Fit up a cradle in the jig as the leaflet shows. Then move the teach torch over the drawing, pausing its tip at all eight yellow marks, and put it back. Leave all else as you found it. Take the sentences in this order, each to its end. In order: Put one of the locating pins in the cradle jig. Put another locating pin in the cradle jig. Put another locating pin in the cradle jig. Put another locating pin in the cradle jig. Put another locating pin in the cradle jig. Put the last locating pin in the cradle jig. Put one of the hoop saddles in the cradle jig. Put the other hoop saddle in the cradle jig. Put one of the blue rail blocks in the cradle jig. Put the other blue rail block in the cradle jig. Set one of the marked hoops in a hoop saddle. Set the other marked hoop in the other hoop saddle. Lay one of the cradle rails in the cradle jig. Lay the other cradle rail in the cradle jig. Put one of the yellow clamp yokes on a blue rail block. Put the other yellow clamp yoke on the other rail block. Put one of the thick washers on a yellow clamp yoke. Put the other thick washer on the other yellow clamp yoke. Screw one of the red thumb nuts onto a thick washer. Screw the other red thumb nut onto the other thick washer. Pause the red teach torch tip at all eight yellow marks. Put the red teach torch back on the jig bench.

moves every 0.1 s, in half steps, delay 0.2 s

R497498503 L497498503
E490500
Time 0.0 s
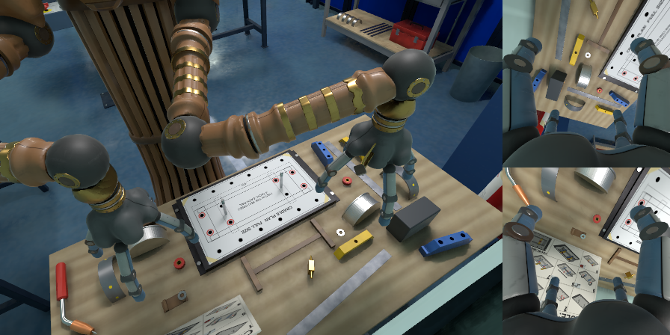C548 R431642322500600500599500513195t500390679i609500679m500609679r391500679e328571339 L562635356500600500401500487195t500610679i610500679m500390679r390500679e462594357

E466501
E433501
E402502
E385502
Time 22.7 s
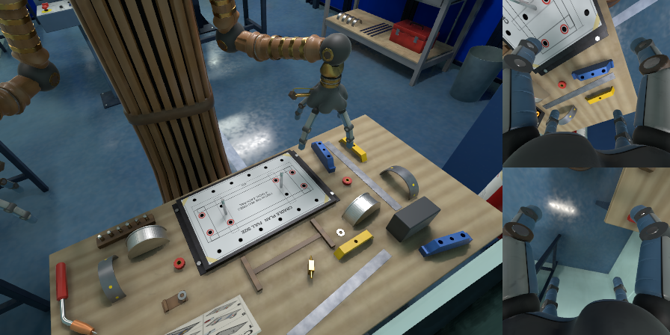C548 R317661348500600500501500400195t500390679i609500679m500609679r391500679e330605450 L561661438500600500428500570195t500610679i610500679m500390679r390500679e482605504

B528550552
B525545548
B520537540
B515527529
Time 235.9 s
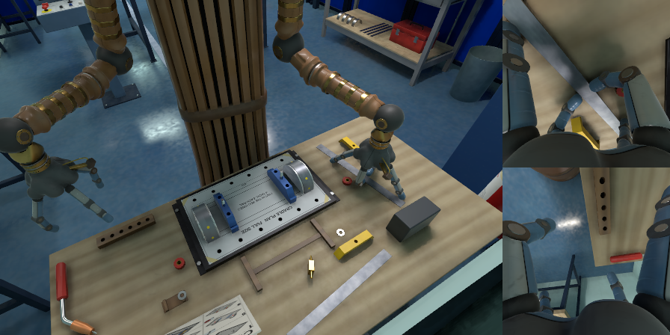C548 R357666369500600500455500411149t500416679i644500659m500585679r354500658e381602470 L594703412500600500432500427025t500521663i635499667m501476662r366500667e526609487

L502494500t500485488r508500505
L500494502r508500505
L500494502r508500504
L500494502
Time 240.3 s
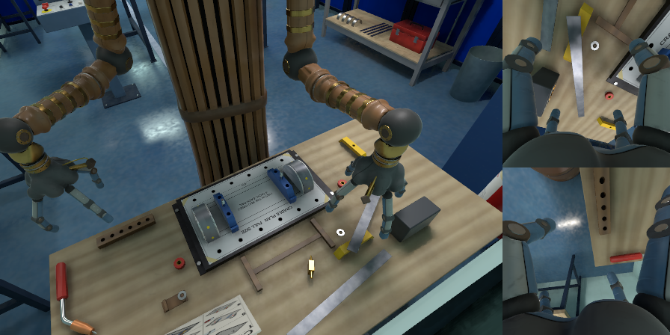C548 R357667369500600500455500411149t500416679i644500659m500585679r354500658e381602470 L574671366500600502402500481195t500609679i610500679m500392679r390500679e533611460

Li489500500m500512500r512500500
Lt500495500i489500500m500511500r511500500
Lt500496500i489500500m500511500r511500500
Lt500496500i489500500m500512500r511500500
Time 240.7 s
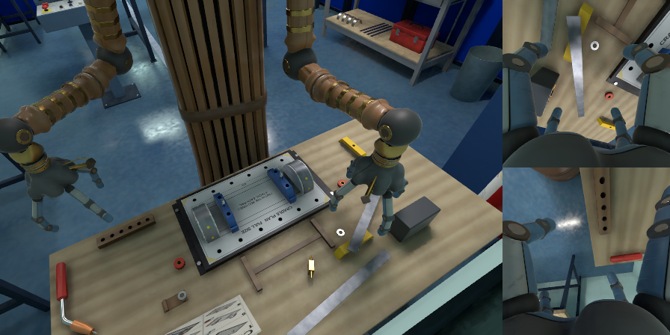C548 R357666369500600500455500411149t500416679i644500659m500585679r354500658e381602470 L574671366500600502402500481171t500595679i597500679m500405679r404500679e533611460

Lt500495500i489500500m500511500r511500500
Lt500493500i489500500m500512500r512500500
Lt500492500i489500500m500512500r512500500
Lt500491500i489500500m500512500r512500500
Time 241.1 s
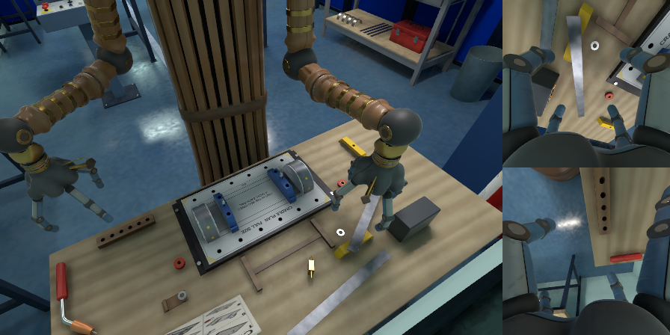C548 R357666369500600500455500411149t500416679i644500659m500585679r354500658e381602470 L574671366500600502402500481151t500589679i583500679m500419679r417500679e533611460

Lt500491500i489500500m500512500r512500500
Lt500491500i488500500m500512500r512500500
Lt500491500i488500500m500512500r512500500
Lt500491500i488500500m500512500r512500500
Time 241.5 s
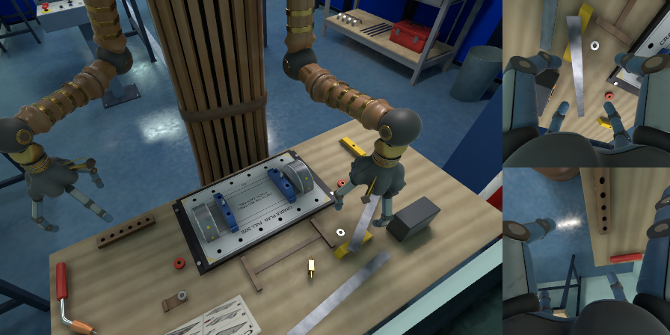C548 R357666369500600500455500411149t500416679i644500659m500585679r354500658e381602470 L574671366500600502402500481124t500577679i569500679m500434679r433500679e533611460

Lt500489500i487500500m500512500r512500500
Lt500488500i487500500m500511500r512500500
Lt500488500i494500500m500506500r505500500
Lt500487500i495500500m500504500r505500500
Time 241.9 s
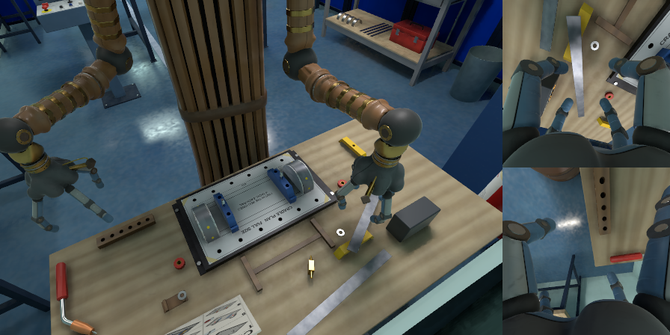C548 R357666369500600500455500411149t500416679i644500659m500585679r354500658e381602470 L574671366500600502402500481100t500566679i556500679m500446679r445500679e533611460

Lt500495499i497500499r502500499
Lt500493497i486500496m500512496r513500496
Lt500496500i499500500m500501500r501500500
Lt500495499i494500498m500506498r505500499
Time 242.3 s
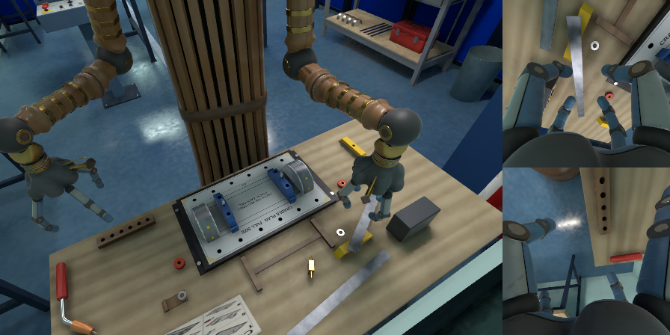C548 R357666369500600500455500411149t500416679i644500659m500585679r354500658e381602470 L574671366500600502402500481078t500552679i547500679m500454679r454500678e533611460

Lt500502501i505500502m500495502r495500502
Lt500499501i504500501
hold
hold
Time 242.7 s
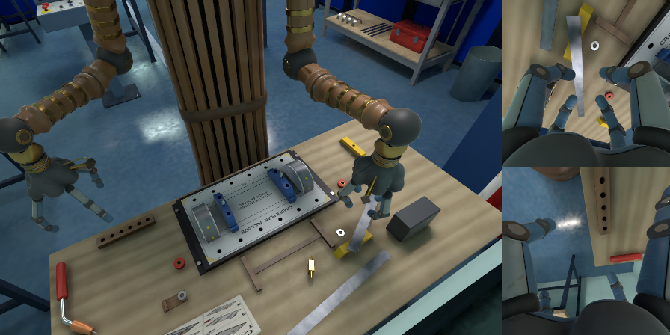C548 R357666369500600500455500411149t500416679i644500659m500585679r354500658e381602470 L574671366500600502402500481069t500547678i542500678m500459678r458500678e533611460

Lm500499500
hold
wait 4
L510504511498500500500
L524512522496500501500
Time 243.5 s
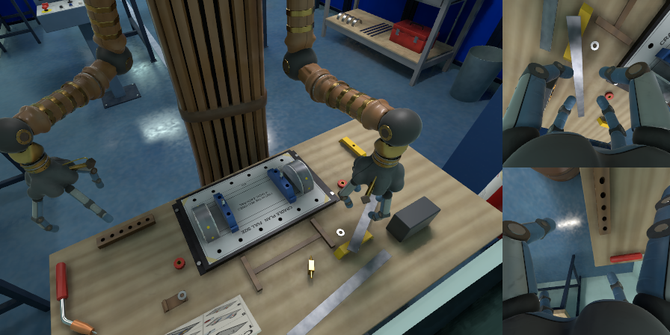C548 R357666369500600500455500411149t500416679i644500659m500585679r354500658e381602470 L574671366500600502402500481073t500546679i546500679m500454679r454500679e533611460

L534520532493500503500
L539524536491500502500
L543526537491498502500
L541524536491498504500
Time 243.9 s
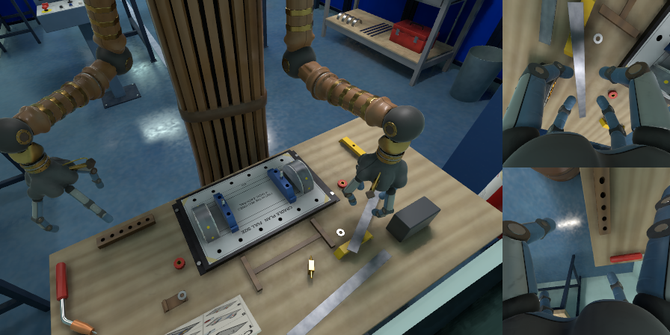C548 R357666369500600500455500411149t500416679i644500659m500585679r354500658e381602470 L580675372498600498402498481073t500546679i546500679m500454679r454500679e533611465

L538520531491500502500
L533518526494500501500
L521512517
hold
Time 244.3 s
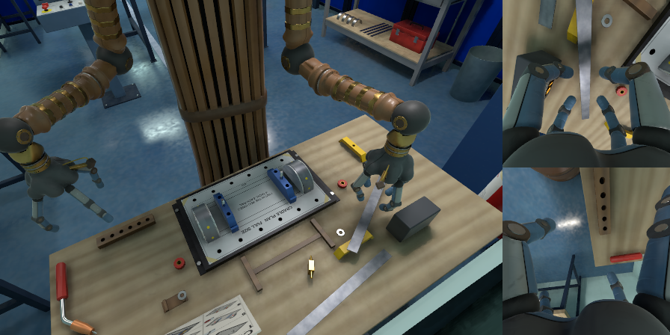C548 R357666369500600500455500411149t500416679i644500659m500585679r354500658e381602470 L588680378496600492402495480073t500546679i546500679m500454679r454500679e532611470

L501500502
hold
hold
L500510502
L498526501
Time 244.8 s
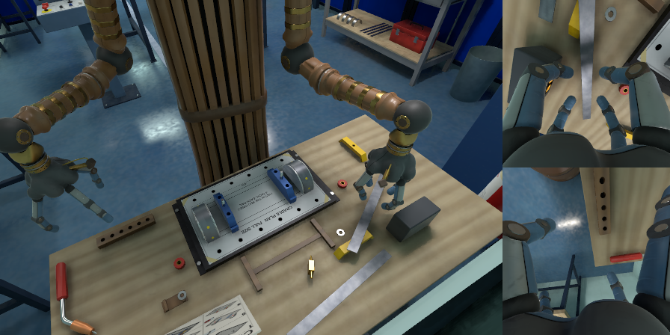C548 R357666369500600500455500411149t500416679i644500659m500585679r354500658e381602470 L589681379496600492402495480073t500546679i546500679m500454679r454500679e532611470

L498540500
L499546498
L499546498
L498544500
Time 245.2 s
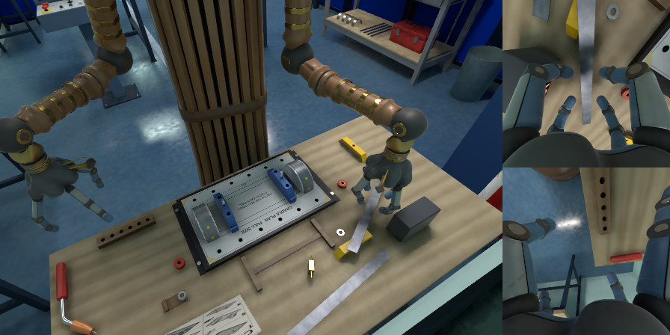C548 R357666369500600500455500411149t500416679i644500659m500585679r354500658e381602470 L589689378496600492402495480073t500546679i546500679m500454679r454500679e532611469

L500536500
L500528500
L500518502
hold
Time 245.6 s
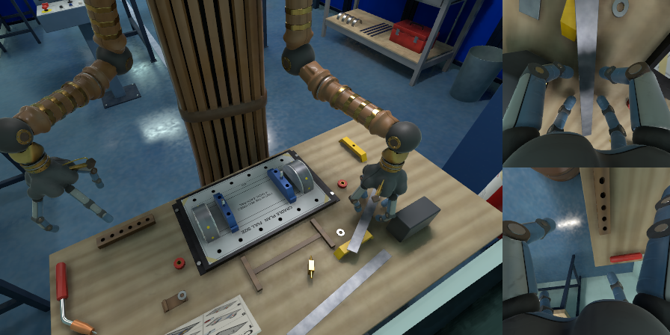C548 R357666369500600500455500411149t500416679i644500659m500585679r354500658e381602470 L589697378496600492402495480073t500546679i546500679m500454679r454500679e533611468

hold
L499498504497498495500i500499500
L499498504494498490500
L497496503491498488500
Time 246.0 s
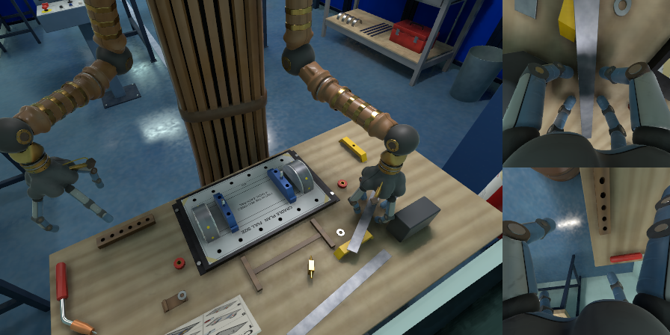C548 R357666369500600500455500411149t500416679i644500659m500585679r354500658e381602470 L589698378498600491402496480073t500546679i546500679m500454679r454500679e532611469

L497496503489498487500
L497498505491500488500
L495496503492500490500
hold
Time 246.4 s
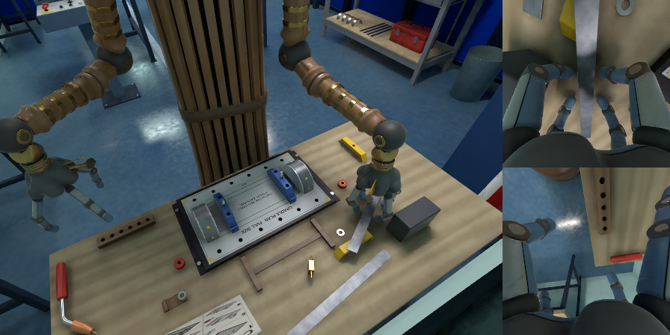C548 R357666369500600500455500411149t500416679i644500659m500585679r354500658e381602470 L588698378508599485402504479073t500546679i546500679m500454679r454500679e530611477

L500500502499500498500
hold
hold
L501498502t500497500i497500500m500503500r503500500
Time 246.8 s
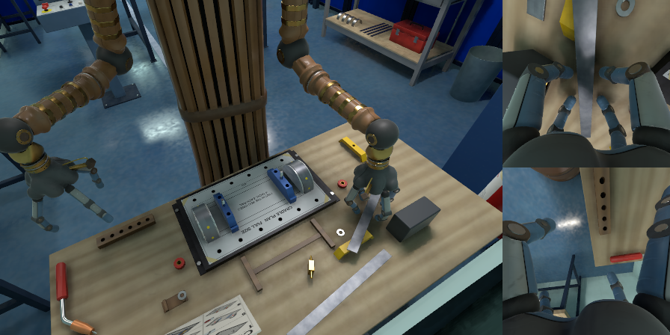C548 R357666369500600500455500411149t500416679i644500659m500585679r354500658e381602470 L588697378510598483403507479073t500546679i546500679m500454679r454500679e529611479

Lt500494500i495500500m500506500r505500500
Lr505500500
Lt500494500i495500500m500506500r505500500
Lt500494500i495500500m500506500r505500500
Lt500494500i495500500m500506500r505500500
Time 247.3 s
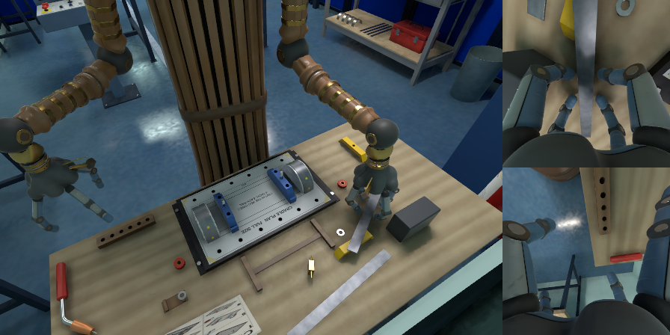C548 R357666369500600500455500411149t500416679i644500659m500585679r354500658e381602470 L588697378510598483403507479062t500541679i542500679m500459679r459500679e529611479

Lt500494500i495500500m500506500r505500500
Lt500495500i495500500m500506500r505500500
Lt500494500i495500500m500501500r505500500
Lt500500499i495500500m500500499r505500500
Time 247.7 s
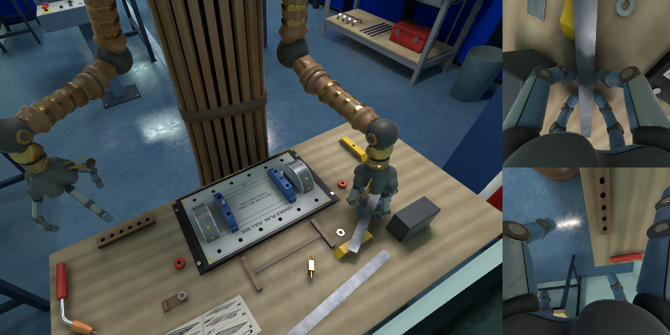C548 R357666369500600500455500411149t500416679i644500659m500585679r354500658e381602470 L588697378510598483403507479049t500534679i536500679m500465679r464500679e529611479

Li500501500r505500500
Lt500494498i494501498m500509497r505500498
Lt500486495i484501493m500519493r514499493
Lt500480491i475501487m499526487r523499487
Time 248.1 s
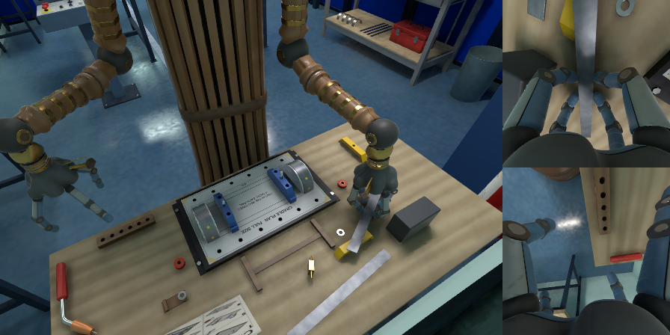C548 R357666369500600500455500411149t500416679i644500659m500585679r354500658e381602470 L588697378510598483403507479047t500532679i534499680m500465679r469501680e529611479

Lt500481490i474502486m497526487r524498487
Lt500483491i476506487m494522488r520495489
Li479512489m492519490r516490492
Li480514490m491519490r515488492
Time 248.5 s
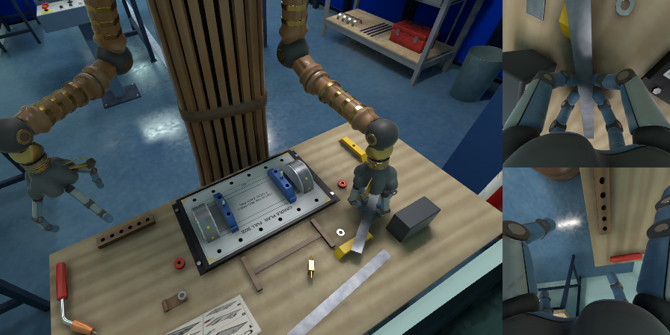C548 R357666369500600500455500411149t500416679i644500659m500585679r354500658e381602470 L588697378510598483403507479033t500526677i528493677m505474676r476506675e529611479

Li480515489
Li480516489m490519490r516487492
L501496502i480517489r516486491
Li480518489m489519490r516485491
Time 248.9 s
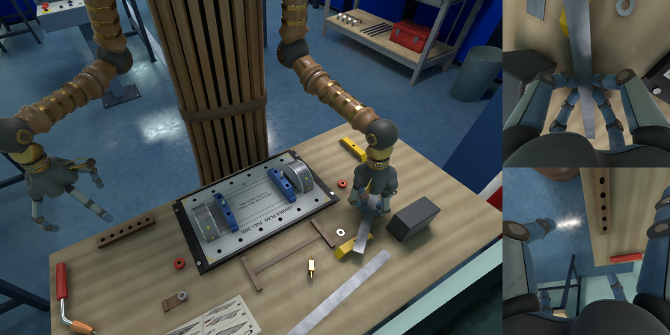C548 R357666369500600500455500411149t500416679i644500659m500585679r354500658e381602470 L588697378510598483403507479033t500526677i527493676m505474676r476506675e529611479

L500496502i480519489r516484491
Lt501484492i480520488m488519490r516484491
hold
Lt501484492m487519490r516483491
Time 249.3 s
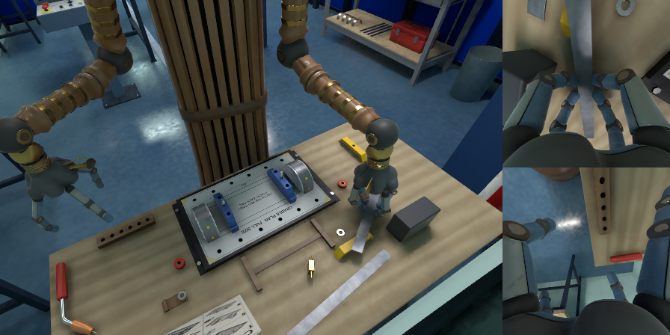C548 R357666369500600500455500411149t500416679i644500659m500585679r354500658e381602470 L588697378510598483403507479033t500527678i527493676m505474677r476505676e529611479

L501494502
L501490502t501484491m486519490r516482490
L501486502
L500484502t501483491m485520489r517482490
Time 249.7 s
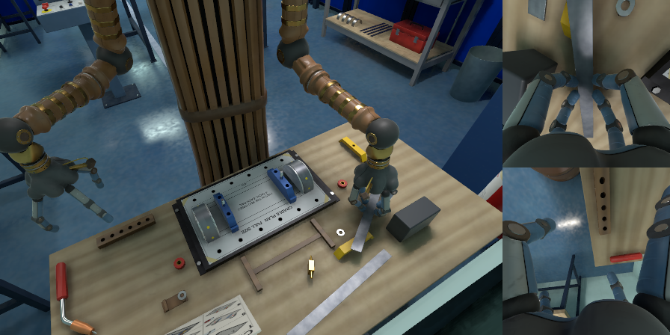C548 R357666369500600500455500411149t500416679i644500659m500585679r354500658e381602470 L588697378510598483403507479034t500527678i527494676m505474677r476505676e529611479

L500480502
L500480502t501484491m484520489
L501478502t501484491i481519489m483520489
L501482502t500494498i490494496m504512494r512505494
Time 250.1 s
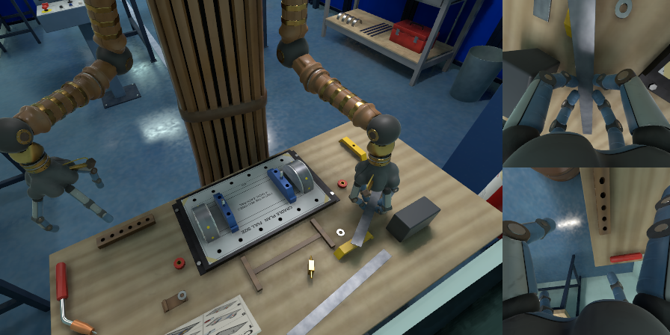C548 R357666369500600500455500411149t500416679i644500659m500585679r354500658e381602470 L588693378510598483403507479015t500517673i517506671m496483672r482495673e529610480

Lt500496499
L500496502t500496499i493493498m505507497r508507497
Lt500496499i492497497m501504499r505503498
L500498502m501504499r506502498
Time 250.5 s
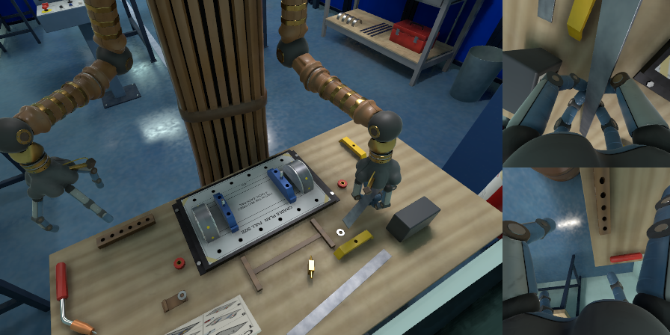C548 R357666369500600500455500411149t500416679i644500659m500585679r354500658e381602470 L588691378510598483403507479000t500512671i513502670m500492668r491498669e529610480

Lt500495499i491498496m500505498r506502497
Lt500495498i490498495m500506497r507502496
L504498507t500494497i489498495m500507497r508502496
L509500514501500502500i489498494
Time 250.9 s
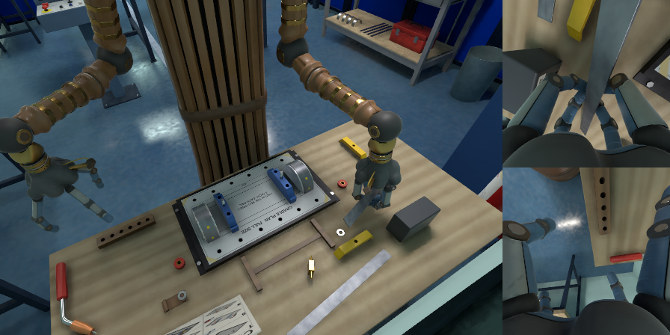C548 R357666369500600500455500411149t500416679i644500659m500585679r354500658e381602470 L588691378510598483403507479000t500511673i512502671m499493669r491498670e529610480

L514504520505500503500t500493497i488498494m501508496r509502495
L519506523507500504500t500493496i488498493
L521508525507500504500t500492496r510502494
L520508527507500504500i487498493m500509495
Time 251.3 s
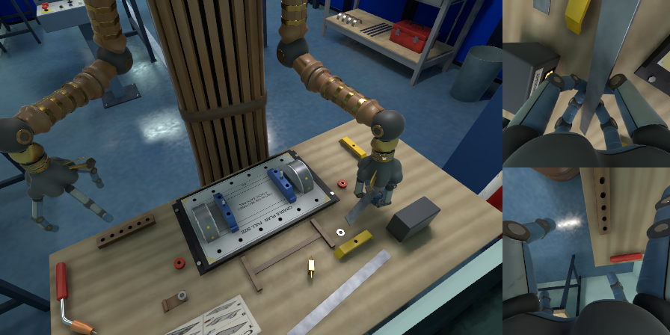C548 R357666369500600500455500411149t500416679i644500659m500585679r354500658e381602470 L591692382508599486402505479000t500511673i512502672m500493670r491498671e529611479

L520506529509500506500
L520506529511500507500t500491495i486498492r511502493
L520506527511500505500m501510494
L522508528509500504500
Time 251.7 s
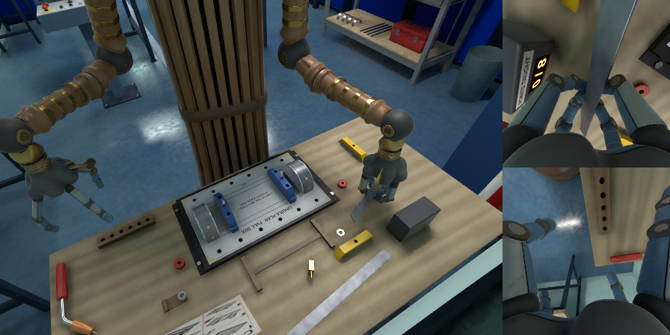C548 R357666369500600500455500411149t500416679i644500659m500585679r354500658e381602470 L595694387505599491402503479000t500511674i512502673m499493671r491498672e530611477

L518510527507500506500i486498492
L517512523507500504500t500490494r512502493
L514512520
L511508515504500501500i485498491m500511493
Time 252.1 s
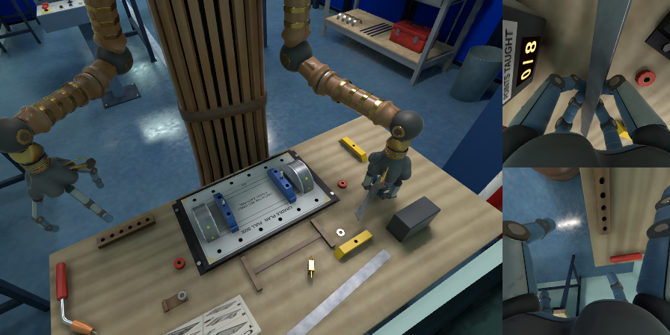C548 R357666369500600500455500411149t500416679i644500659m500585679r354500658e381602470 L599697393501600498402501480000t500510674i512502673m500493671r492498672e531611474

L506504510
hold
hold
L500496502
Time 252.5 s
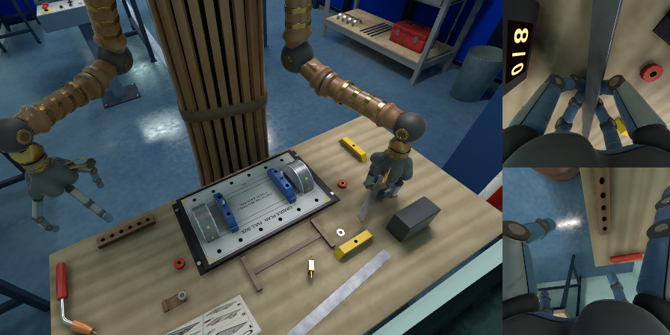C548 R357666369500600500455500411149t500416679i644500659m500585679r354500658e381602470 L601699395500600500402500480000t500510674i512502673m500493671r492498672e532611472

L499498504t500492496i488499493m500509495r510502494
L500500502t500497499i495500498m500504498r504501498
Lt500501500i501500500m500499500r499500500
Lt500501499
Lt500501499i501500499m500498499r498500499
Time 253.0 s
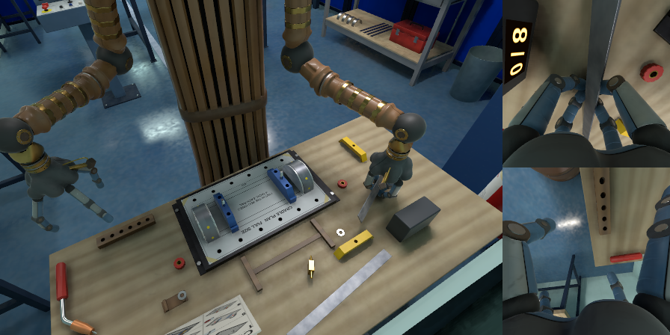C548 R357666369500600500455500411149t500416679i644500659m500585679r354500658e381602470 L601699395501600500402501480000t500511676i513502674m499492672r491497673e532611472

Lt500502499i501500499m500498499r498500499
Lt500507500i505499500m500495500r494500500
Lt500517502i515499503m500483503r482502504
Lt500522503i521499504m500473504r472502505
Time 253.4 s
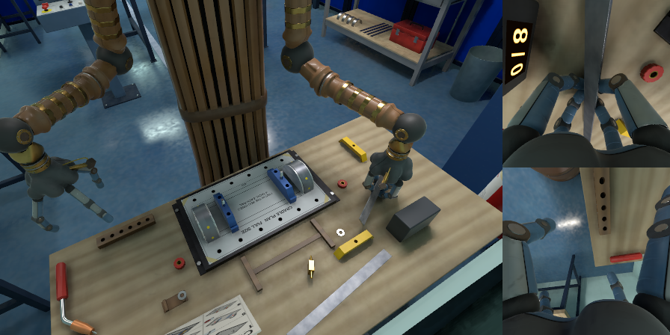C548 R357666369500600500455500411149t500416679i644500659m500585679r354500658e381602470 L601699395500600500402501480007t500514675i515502674m500488673r488498672e532611472

Lt500523503i524499504m500468504r466502504
Lt500519502i523499503r469501502
L501500502t500516501i519499502m500485502
Lt500509500i510500500r495500500
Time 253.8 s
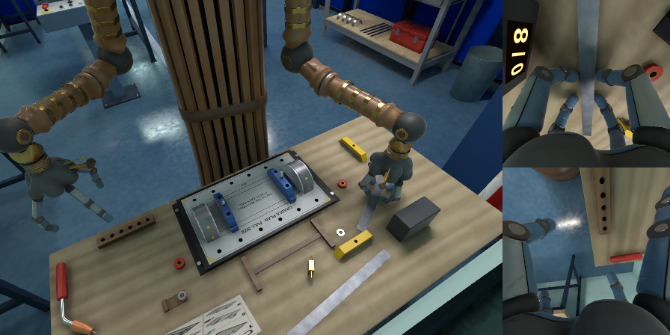C548 R357666369500600500455500411149t500416679i644500659m500585679r354500658e381602470 L601699395501600500402501480070t500543679i542500678m500454678r451500678e532611472

L501502502i504500500r503500501
Lm500499500
Lr503500500
L500500502
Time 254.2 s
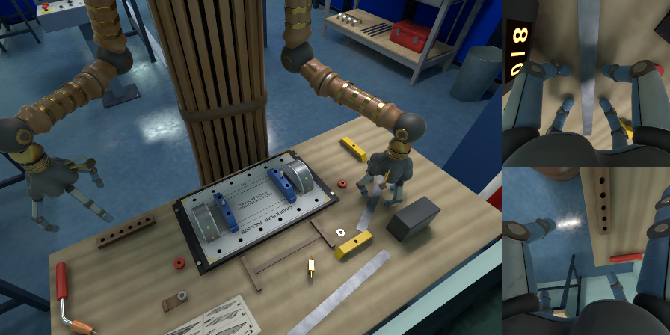C548 R357666369500600500455500411149t500416679i644500659m500585679r354500658e381602470 L601699395500600500402501480085t500552679i552500679m500448679r446500679e532611471

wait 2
L500472502
L500446500
L500434500
L500436500
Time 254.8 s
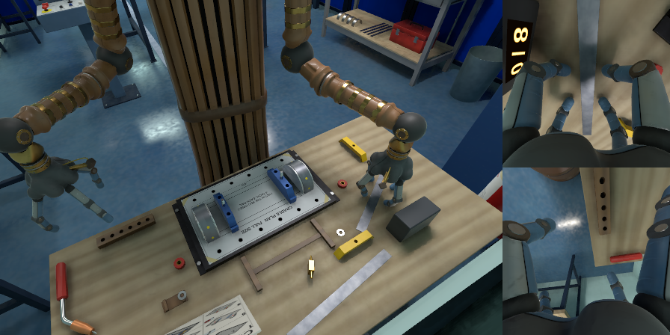C548 R357666369500600500455500411149t500416679i644500659m500585679r354500658e381602470 L601695395501600500402501480085t500552679i552500679m500448679r448500679e532611473

L500460500
L502486500
L502498500
hold
